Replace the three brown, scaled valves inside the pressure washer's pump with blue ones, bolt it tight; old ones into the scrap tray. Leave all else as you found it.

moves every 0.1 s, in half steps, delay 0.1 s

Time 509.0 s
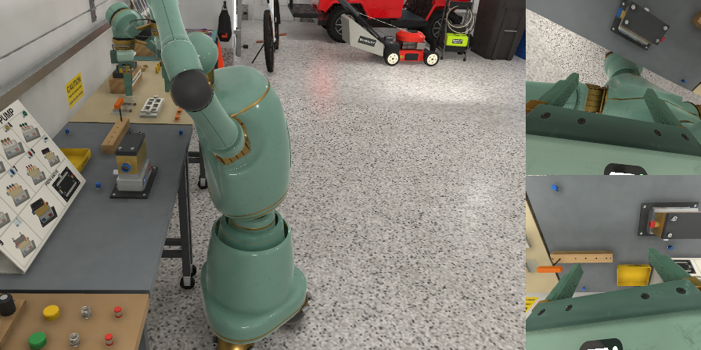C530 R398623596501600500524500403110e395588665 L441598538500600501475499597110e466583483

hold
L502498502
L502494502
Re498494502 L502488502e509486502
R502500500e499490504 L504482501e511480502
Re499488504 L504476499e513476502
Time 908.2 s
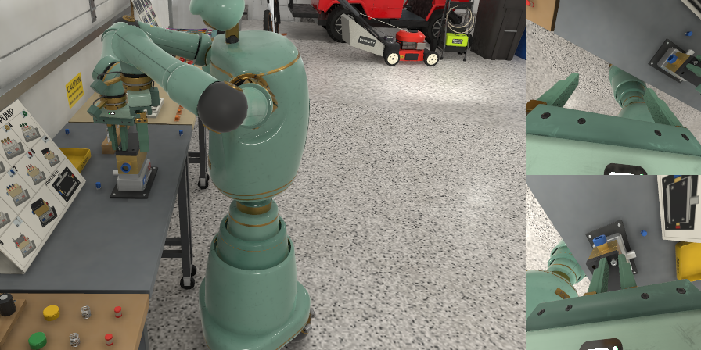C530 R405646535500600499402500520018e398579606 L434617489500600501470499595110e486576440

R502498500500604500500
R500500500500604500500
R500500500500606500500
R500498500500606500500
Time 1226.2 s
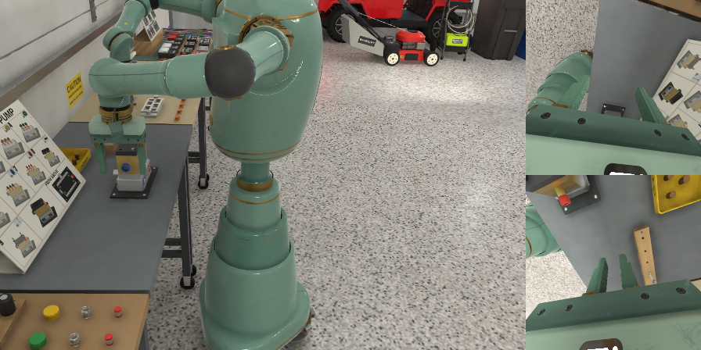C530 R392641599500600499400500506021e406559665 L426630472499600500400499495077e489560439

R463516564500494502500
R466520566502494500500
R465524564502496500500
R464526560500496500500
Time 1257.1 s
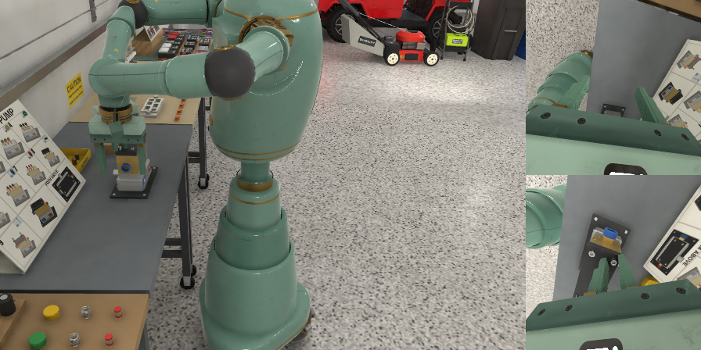C530 R405646535500600500427500432018e406564602 L426630472499600500400499495077e489560439

R500498500500398500500
R500498500500398500500
R502500502500398500500
R500500502500396500500
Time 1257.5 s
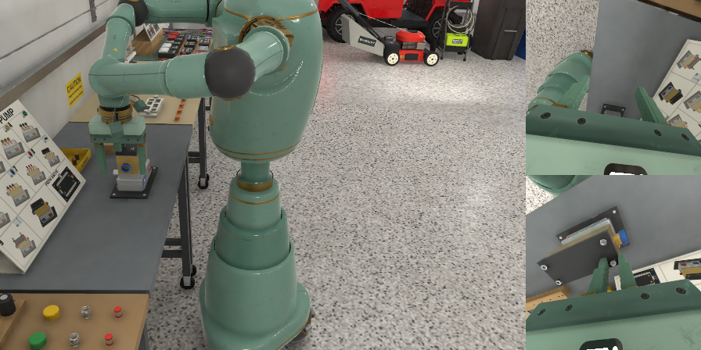C530 R405646534501600500496500400018e406562601 L426630472499600500400499495077e489560439

R500498500500398500500
R500498500500416500500
R502500502500438500500
R502500502500464500500
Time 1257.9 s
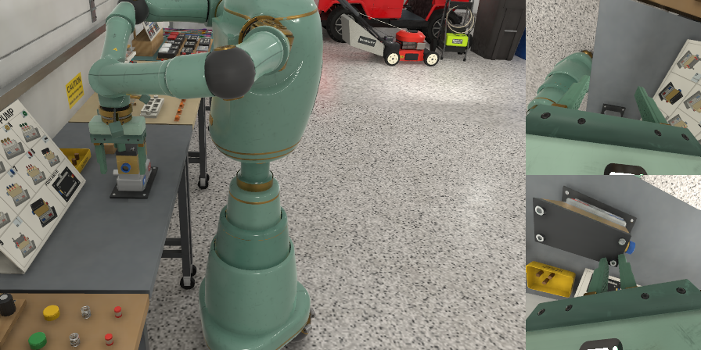C530 R405646535501600501564500423018e406560600 L426630472499600500400499495077e489560439

R500498500500486500500
R500498500
hold
R502500500500502500489
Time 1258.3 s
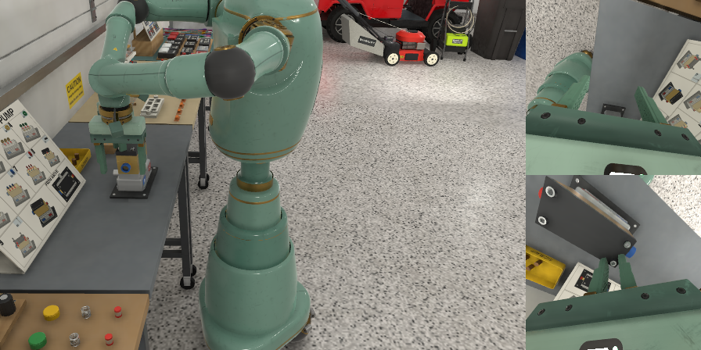C530 R405646535501600501576500435018e406560600 L426630472499600500400499495077e489560439

hold
hold
hold
hold
R502500500500516500500
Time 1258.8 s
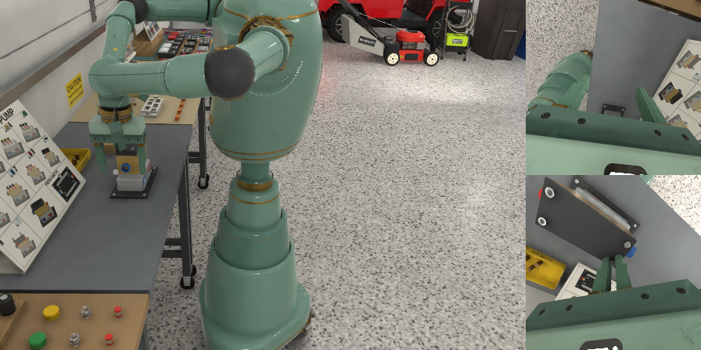C530 R405646535501600501575500434009e407560600 L426630472499600500400499495077e489560439

R502500500500540500500
R502500500500568500500
R502500500500590500500
R502500500500600500500
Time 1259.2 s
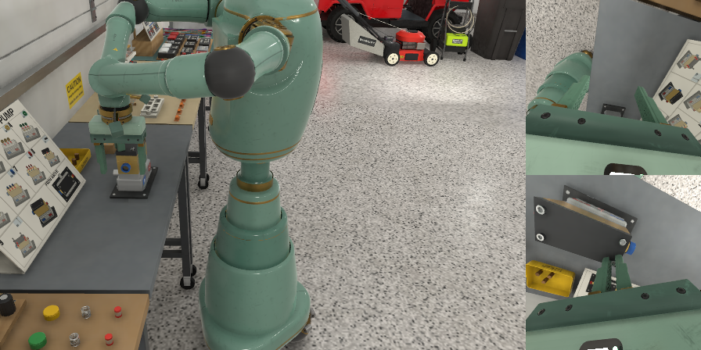C530 R405646535501600501553500415009e406561600 L426630472499600500400499495077e489560439

R502498500500602500500e495514507
R502498500500602500500
R502498500498602500500
R502498500498604500500
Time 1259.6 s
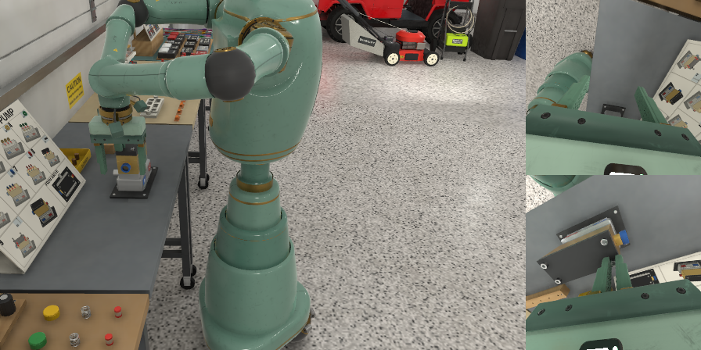C530 R405646535501600501479501402009e406563601 L426630472499600500400499495077e489560439

R502498502500604500500
R502498502500602500500
R502498502500602500500
R502500502500602500500
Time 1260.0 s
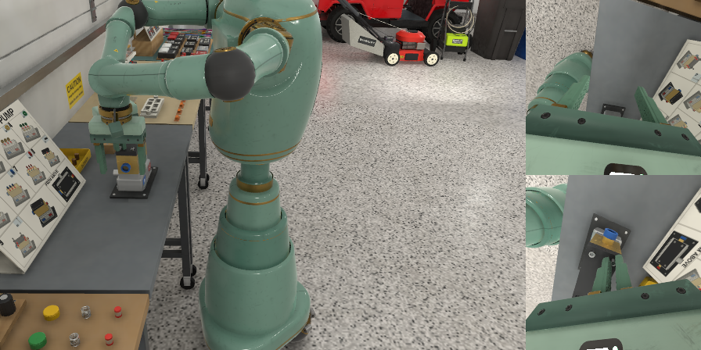C530 R405646534500600500416500446009e405565602 L426630472499600500400499495077e489560439

R502500502500604500500
R502500502500604500500
R502500502500602500500
R502500502500602500500
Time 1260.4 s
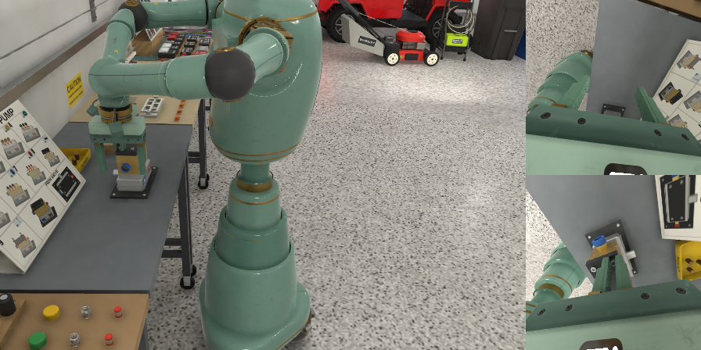C530 R405646534500600499402500522009e405567603 L426630472499600500400499495077e489560439

R504500501500604500500
R504500501500604500500
R504498501500602498500
R504498501500602498500e500524508
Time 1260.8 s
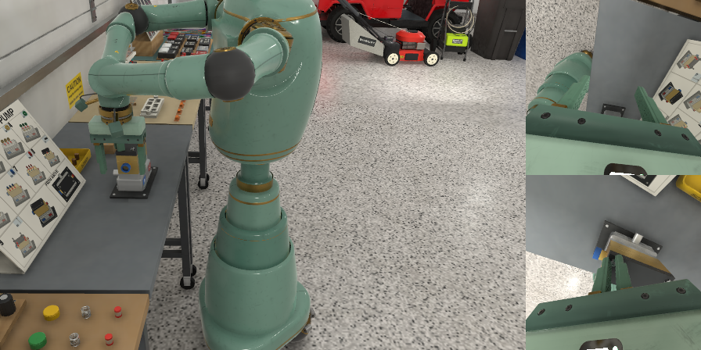C530 R405646534499600500446500584009e405570604 L426630472499600500400499495077e489560439

R504498501500602500500
R504500501500602500500
R504500501500602500500
R504500501500604498500
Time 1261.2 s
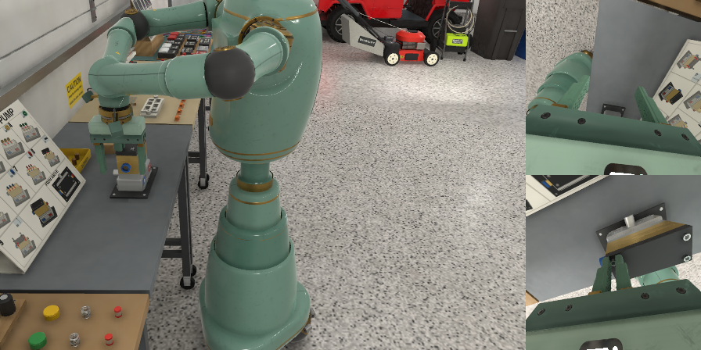C530 R405646535499600500521500598009e405574605 L426630472499600500400499495077e489560439

R502500502500604498500
R502500502500602498500
R502500500500600500500
R502500500500586500500
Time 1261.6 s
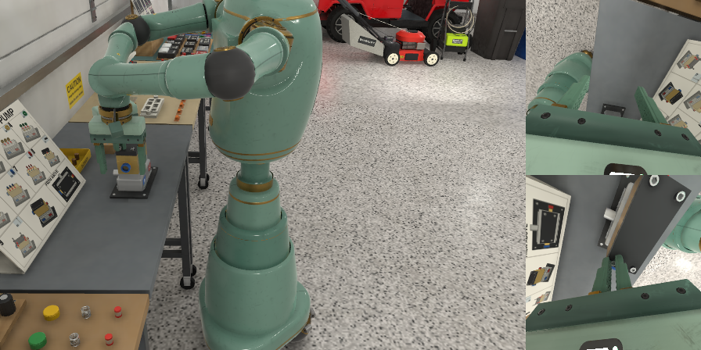C530 R405646535499600501584500554009e405579606 L426630472499600500400499495077e489560439

R502500500500564498509
R502500500500536498500
R502500500500512500500
hold
